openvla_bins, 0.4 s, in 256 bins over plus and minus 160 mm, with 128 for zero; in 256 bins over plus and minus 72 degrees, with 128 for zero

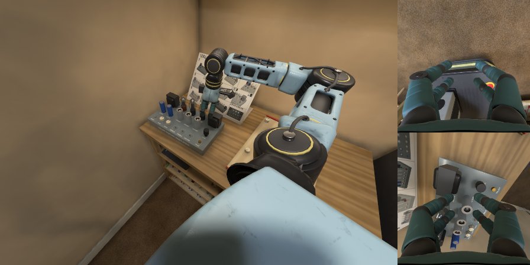R 45 -98 611, -6 61 79, -30 74 -60, 34, tips 18 -25 131, 19 25 131, -19 25 131, -19 -26 131. L -215 865 555, 7 69 72, -60 -55 58, 40, tips 19 28 131, 19 -28 131, -19 -28 131, -19 27 131. Base. Head -47 50. Camera 1398, 0 -64 -77

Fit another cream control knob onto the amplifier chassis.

215 119 137 136 161 165 78 128 128 128 128 128 128 128 128 128 128 128 128 128 128 128 128 128 128 91 128 128 128 128 128 128 128 128 128 128 128 128 128 128 128 128 128
